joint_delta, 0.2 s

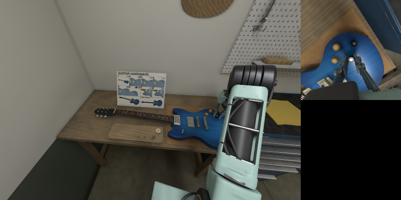R joints 7 50 -18 73 16 59 -14, 611 -186 91, 0 -1 -100, -24 -97 1, 22. Torso joints 424. Base. Head 15 42. Camera 1 157 688, 72 19 -67, 26 -97 0

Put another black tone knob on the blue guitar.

R502504501499501497498492 B500500500
